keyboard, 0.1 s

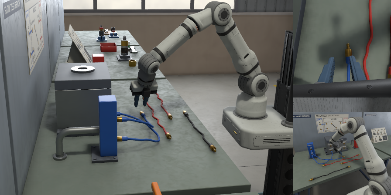R -20 561 1624, -15 91 39, 94 1 35, 30. Camera 630, 0 31 95, 100 -1 0

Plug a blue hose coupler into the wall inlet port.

> d4 f12 e1
